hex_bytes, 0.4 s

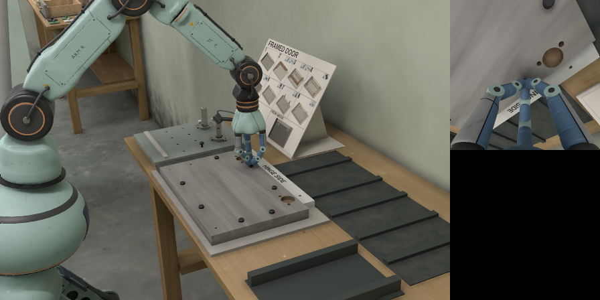R 35 656 1376, 1 100 0, 79 -1 62, 0, tips 0 -6 147, 6 4 148, -7 4 147. Base. Camera 699, -2 41 91, 100 5 0

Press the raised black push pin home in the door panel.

802802834800800800FFF800800800800800800800800800800800800
